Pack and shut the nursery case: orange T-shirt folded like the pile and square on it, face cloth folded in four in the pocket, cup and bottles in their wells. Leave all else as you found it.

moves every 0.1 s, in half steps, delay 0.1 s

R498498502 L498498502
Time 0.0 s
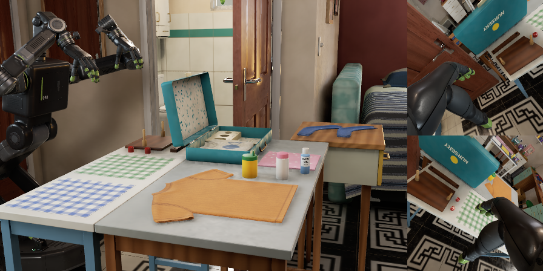C513 R384545703499600501593501463096t515488623i521606624m504606625r487607622l472604602e315541666 L413539788500600501407500537096t515512623i521394624m504394625r487393622l472396602e408533861

B503500500
B512499500
B524498500
B536496500
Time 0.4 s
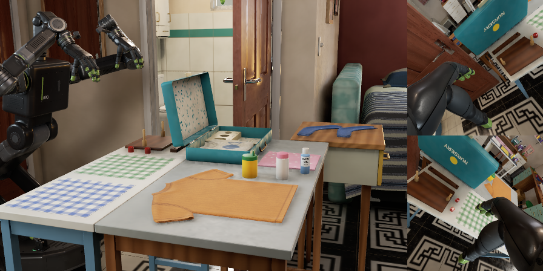C513 R386544702499600500593501463096t515488623i521606624m504606625r487607622l472604602e319541664 L416538787501600500407501537096t515512623i521394624m504394625r487393622l472396602e412533859

B546496500
B554495500
B558495500
B559494500
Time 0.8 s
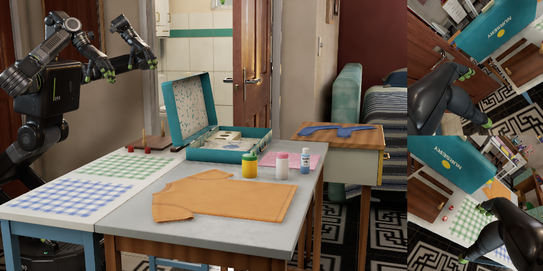C513 R404545693499600501593501463096t515488623i521606624m504606625r487607622l472604602e332541658 L433539778500600501407500537096t515512623i521394624m504394625r487393622l472396602e425533853

B558495500
B553495500
B547496500
B537496500
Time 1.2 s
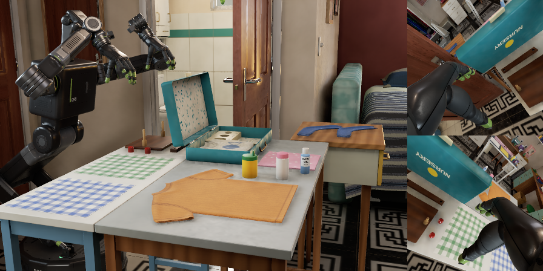C513 R425545683499600501593502463096t515488623i521606624m504606625r487607622l472604602e354541647 L454539768500600501407500537096t515512623i521394624m504394625r487393622l472396602e446533842

B527498500
B514499500
B504499500
B500496500
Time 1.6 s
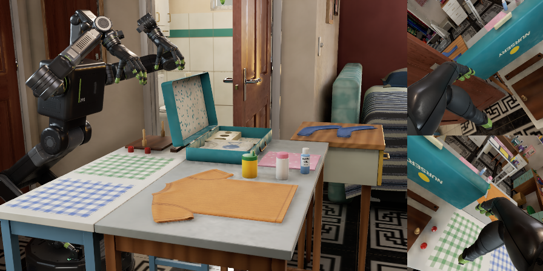C513 R433545678499600501593502463096t515488623i521606624m504606625r487607622l472604602e364541641 L462539763500600501407500537096t515512623i521394624m504394625r487393622l472396602e457532836

B499492500
B500488500
B500484500
B501480500
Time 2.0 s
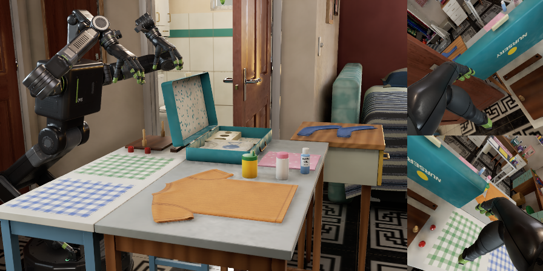C513 R431544676499600501593501463096t515488623i521606624m504606625r487607622l472604602e363541639 L461539761500600500407500537096t515512623i521394624m504394625r487393622l472396602e456533834

B500476500
B500473500
B500469500
B500466500
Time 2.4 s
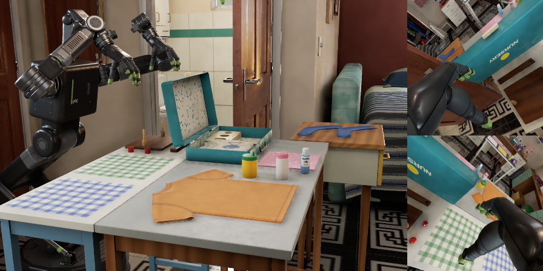C513 R428544666499600501593501463096t515488623i521606624m504606625r487607622l472604602e360541630 L457539751500600500407500537096t515512623i521394624m504394625r487393622l472396602e452533825

B500462500
B500459500
B500456500
B500452500
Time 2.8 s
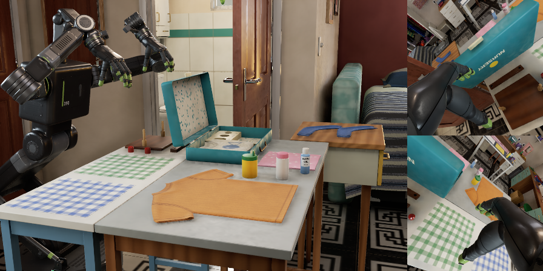C513 R421545649499600501593501463096t515488623i521606624m504606625r487607622l472604602e353541612 L451539734500600500407500537096t515512623i521394624m504394625r487393622l472396602e445533807

B500448500
B500446500
B500443500
B500441500
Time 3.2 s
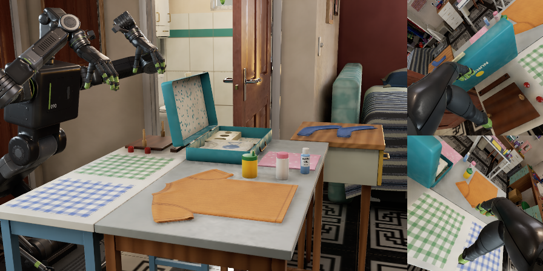C513 R413545629499600501593501463096t515488623i521606624m504606625r487607622l472604602e344541591 L442539714500600500407500537096t515512623i521394624m504394625r487393622l472396602e437533786

B500439500
B500436500
B500433501
B500432501
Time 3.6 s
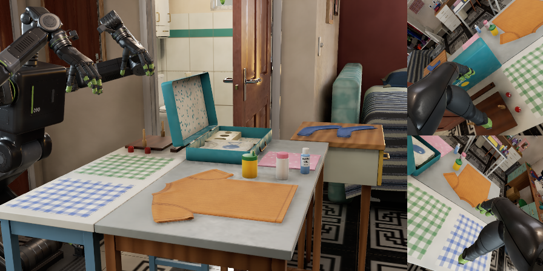C513 R404544605499600501593501463096t515488623i521606624m504606625r487607622l472604602e335541567 L433539690500600500407500537096t515512623i521394624m504394625r487393622l472396602e427533762

B500431500
B500428500
B500427500
B500426500
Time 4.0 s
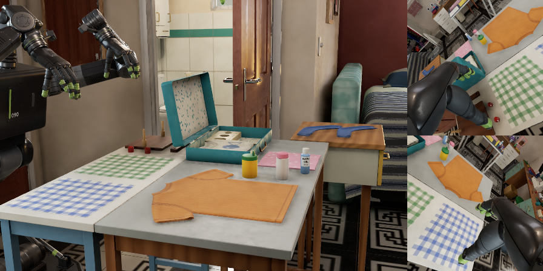C513 R393545578499600501593501464096t515488623i521606624m504606625r487607622l472604602e324541540 L422539663500600500407500537096t515512623i521394624m504394625r487393622l472396602e417533735

B500425500
B500425500
B500424500
B500424500
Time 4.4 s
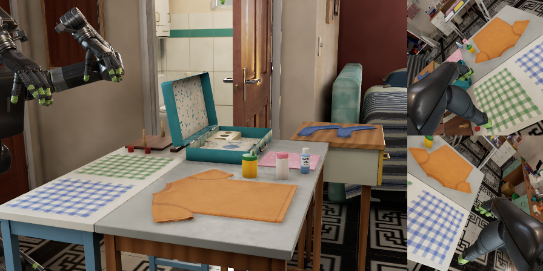C513 R382545548499600501593501463096t515488623i521606624m504606625r487607622l472604602e313541511 L411539634500600501407500537096t515512623i521394624m504394625r487393622l472396602e405533706

B500423500
B500424500
B500424500
B500424501
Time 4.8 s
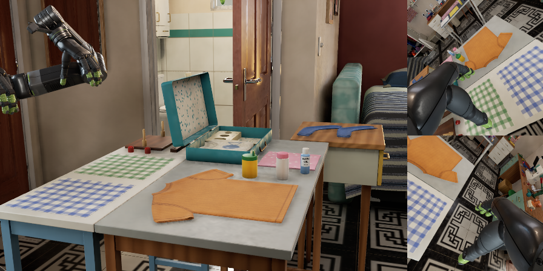C513 R370545519499600501593501463096t515488623i521606624m504606625r487607622l472604602e301541482 L399539604500600500407500537096t515512623i521394624m504394625r487393622l472396602e394533677

B500426501
B500427500
B500428500
B500429500
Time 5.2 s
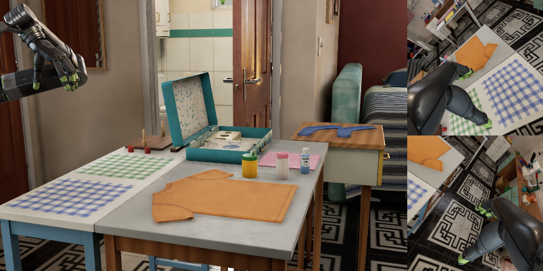C513 R360545494499600501593501464096t515488623i521606624m504606625r487607622l472604602e293541460 L389539579500600501407500537096t515512623i521394624m504394625r487393622l472396602e385533656

B500430500
B500433500
B500433500
B500436500
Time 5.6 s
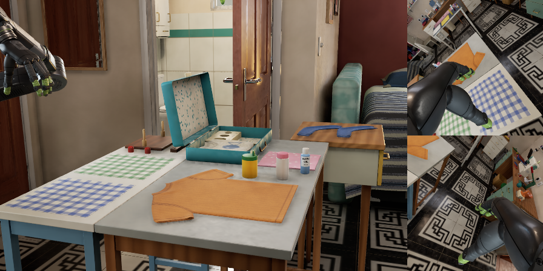C513 R349545465499600501593501464096t515488623i521606624m504606625r487607622l472604602e280541427 L378539550500600501407500537096t515512623i521394624m504394625r487393622l472396602e372533622

B500439500
B500440501
B500443501
B500447500
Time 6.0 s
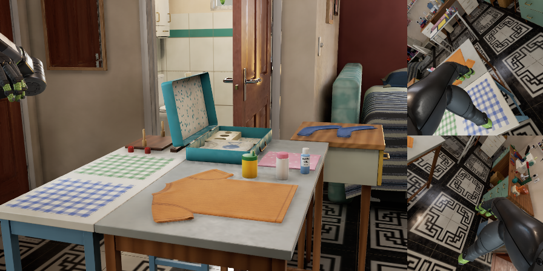C513 R340545441499600501593501464096t515488623i521606624m504606625r487607622l472604602e272541404 L369539527500600501407500537096t515512623i521394624m504394625r487393622l472396602e363533600

B500450500
B500452500
B500455500
B500459500
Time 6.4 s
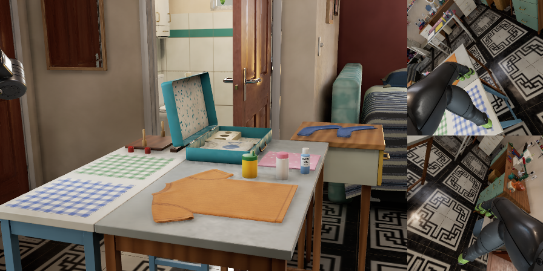C513 R333545423499600501593501464096t515488623i521606624m504606625r487607622l472604602e264541386 L361539508500600501407500537096t515512623i521394624m504394625r487393622l472396602e356533581

B500462500
B500465500
B500469500
B500473500
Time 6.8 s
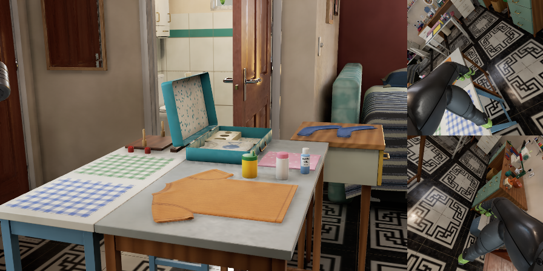C513 R327545409499600501593501464096t515488623i521606624m504606625r487607622l472604602e259541372 L356539494500600501407500537096t515512623i521394624m504394625r487393622l472396602e351533567

B500477500
B500480500
B500484500
B500488500
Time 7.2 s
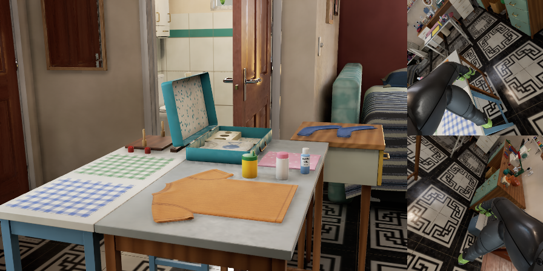C513 R324545401499600501593501464096t515488623i521606624m504606625r487607622l472604602e256541364 L353539486500600501407500537096t515512623i521394624m504394625r487393622l472396602e348533560

B500492500
hold
hold
hold
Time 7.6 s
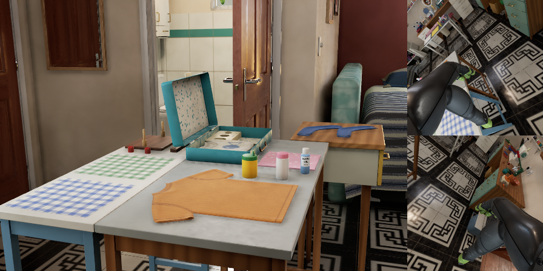C513 R324545399499600501593501464096t515488623i521606624m504606625r487607622l472604602e255541362 L352539484500600501407500537096t515512623i521394624m504394625r487393622l472396602e347533558

B501499501
B504497506
B510493515
B518489525
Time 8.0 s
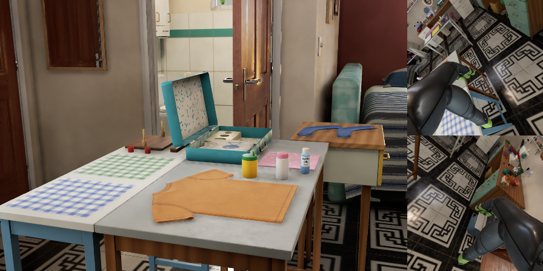C513 R326544400499600501594501465096t515488623i521606624m504606625r487607622l472604602e259541361 L353538486500600500406500535096t515512623i521394624m504394625r487393622l472396602e347533558

B526485535
B533481544
B538477552
B543475560
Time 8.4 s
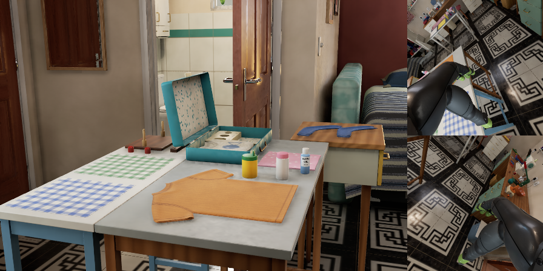C513 R346545400499600501597501477096t515488623i521606624m504606625r487607622l472604602e284541353 L363539488500600501403500524096t515512623i521394624m504394625r487393622l472396602e348533559

B549472568
B554470573
B558468578
B560467581
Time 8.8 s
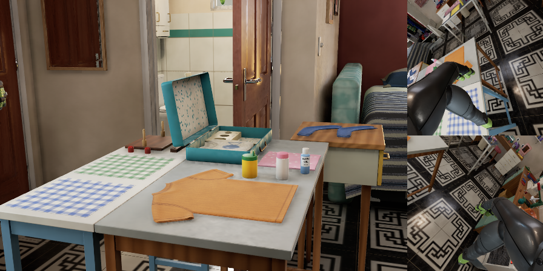C513 R380545406499600500600501497096t515488623i521606624m504606625r487607622l472604602e328541348 L379539496500600501400500504096t515512623i521394624m504394625r487393622l472396602e349533563

B562466584
B563466585
B564466587
B563466585
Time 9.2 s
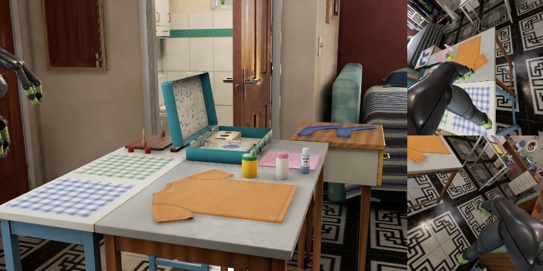C513 R418545422498600500598501521096t515488623i521606624m504606625r487607622l472604602e381541354 L394539509500600501402500479096t515512623i521394624m504394625r487393622l472396602e349533567

B562466583
B559468580
B555470575
B551472570
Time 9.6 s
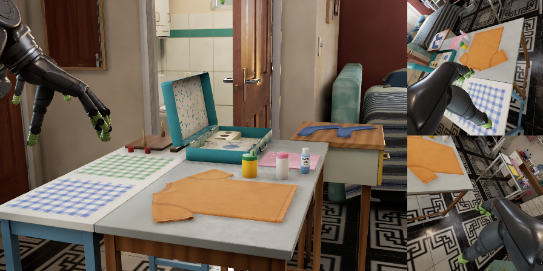C513 R446545443498600500591502541096t515488623i521606624m504606625r487607622l472604602e418541366 L405539523499600501408500460096t515512623i521394624m504394625r487393622l472396602e349533570

B546473564
B541476556
B534480547
B528483539
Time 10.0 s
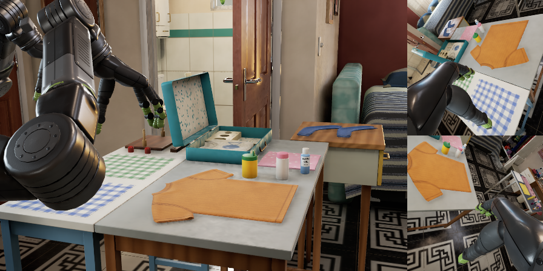C513 R467545467499600499582502558096t515488623i521606624m504606625r487607622l472604602e460541389 L412539538500600500418500443096t515512623i521394624m504394625r487393622l472396602e348533574

B521487529
B515491520
B507496510
hold
